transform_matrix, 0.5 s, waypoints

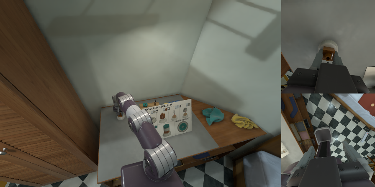R 311 -156 380, 0 0 -100, 0 -100 0, 94. L -103 703 44, 0 0 -100, 97 -26 0, 35. Base. Head 77 43. Camera -43 83 873, 16 71 -68, 98 -22 0
right matrix: 1.000 0.000 0.000 0.311 0.000 -1.000 -0.001 -0.156 0.000 0.001 -1.000 0.380; gripper: 0.094
left matrix: 0.262 0.965 -0.005 -0.103 0.965 -0.262 0.001 0.703 0.000 -0.005 -1.000 0.044; gripper: 0.035
base: 0.000 0.000 0.000
head: 1.349 0.749

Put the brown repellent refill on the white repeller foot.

right matrix: 1.000 0.000 -0.001 0.311 0.000 -1.000 0.000 -0.155 -0.001 0.000 -1.000 0.380
left matrix: 0.262 0.965 -0.005 -0.102 0.965 -0.262 -0.001 0.704 -0.002 -0.005 -1.000 0.043; gripper: 0.050
